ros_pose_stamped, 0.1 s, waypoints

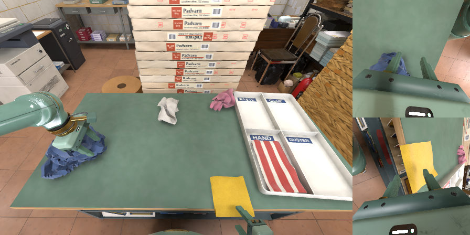R 191 -220 849, 70 14 -70, 71 -1 71, 60. L 391 302 1002, 8 -18 -98, -100 0 -8, 50. Base. Head 0 48. Camera 118 0 1457, 67 0 -74, 0 -100 0
right_pose: {position: {x: 0.1915, y: -0.2205, z: 0.8486}, orientation: {x: 0.636, y: 0.668, z: 0.317, w: 0.224}}
right_gripper: {position: 0.0602}
left_pose: {position: {x: 0.3908, y: 0.3024, z: 1.0024}, orientation: {x: 0.701, y: -0.706, z: 0.091, w: 0.035}}
left_gripper: {position: 0.0504}
base: {forward: 0.0000, left: 0.0000, turn_left: 0.000}
head: {pan: 0.001, tilt: 0.836}

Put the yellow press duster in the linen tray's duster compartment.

right_pose: {position: {x: 0.2013, y: -0.2184, z: 0.8330}, orientation: {x: 0.636, y: 0.669, z: 0.315, w: 0.223}}
left_pose: {position: {x: 0.3912, y: 0.3023, z: 1.0022}, orientation: {x: 0.700, y: -0.707, z: 0.087, w: 0.042}}
base: {forward: -0.0001, left: 0.0001, turn_left: 0.000}
head: {pan: -0.012, tilt: 0.835}
